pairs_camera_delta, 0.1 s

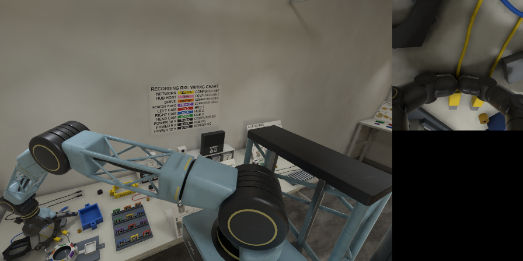R -662 501 873, 12 86 50, 10 -51 86, 0, tips 0 -13 157, 30 122 159, 0 8 160, -30 122 159. Base. Camera 1636, 5 -92 -39

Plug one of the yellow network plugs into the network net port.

position x=+0 y=+0 z=-1 rotation rx=+0.1 ry=+0.0 rz=+0.0 thumb thumb_x=+0 thumb_y=+3 thumb_z=-1 index index_x=+0 index_y=-8 index_z=+6 middle middle_x=+0 middle_y=-5 middle_z=-3 ring ring_x=+0 ring_y=-7 ring_z=+6 | base forward=+0 left=+0 turn_left=+0.0
